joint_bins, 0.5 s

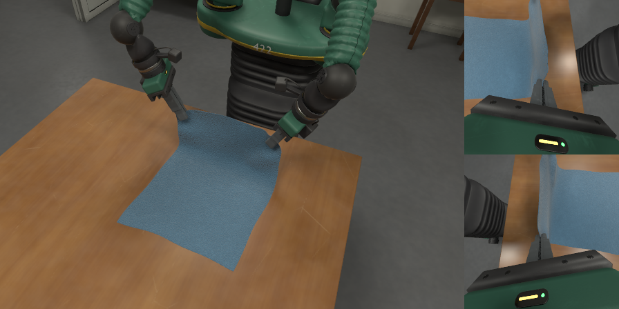R joints 1 41 -3 95 30 58 48, 498 -115 112, -14 41 -90, 95 33 0, 2. L joints 6 39 0 99 29 55 50, 488 139 111, -12 -41 -90, -97 25 1, 2. Torso joints 597. Base. Camera 1138 270 740, -65 -24 -72, -39 92 5

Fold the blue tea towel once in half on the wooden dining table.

136 135 129 109 137 143 136 0 137 134 130 111 139 143 133 12 128 128 128 128
